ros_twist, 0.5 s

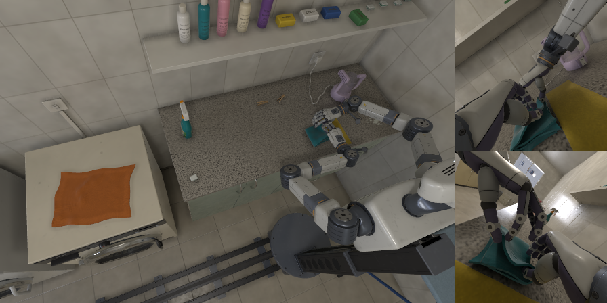R 597 -134 37, 1 43 -90, 2 90 43, 27, tips 15 26 124, 21 67 125, 4 68 125, -13 68 122, -28 70 109. L 518 -147 70, 55 -14 -82, -83 4 -56, 22, tips 25 -35 126, 20 -52 124, 4 -93 126, -12 -94 122, -28 -95 107. Base. Camera 123 729 1196, 37 -23 -90, -34 -94 10

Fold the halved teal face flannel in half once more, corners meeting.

right_twist: {linear: {x: 0.000, y: 0.000, z: 0.000}, angular: {x: 0.00, y: 0.00, z: 0.00}}
right_gripper: {position: 0.026}
right_thumb: {thumb_x: 0.000, thumb_y: 0.000, thumb_z: 0.000}
right_index: {index_x: 0.000, index_y: 0.000, index_z: 0.000}
right_middle: {middle_x: 0.000, middle_y: 0.000, middle_z: 0.000}
right_ring: {ring_x: 0.000, ring_y: 0.000, ring_z: 0.000}
right_little: {little_x: 0.000, little_y: 0.000, little_z: 0.000}
left_twist: {linear: {x: -0.004, y: -0.019, z: -0.046}, angular: {x: 0.13, y: -0.01, z: 0.09}}
left_gripper: {position: 0.007}
left_thumb: {thumb_x: 0.000, thumb_y: 0.000, thumb_z: 0.000}
left_index: {index_x: 0.000, index_y: 0.000, index_z: 0.000}
left_middle: {middle_x: 0.000, middle_y: 0.000, middle_z: 0.000}
left_ring: {ring_x: 0.000, ring_y: 0.000, ring_z: 0.000}
left_little: {little_x: 0.000, little_y: 0.000, little_z: 0.000}
cmd_vel: {linear: {x: 0.000, y: 0.000}, angular: {z: 0.000}}
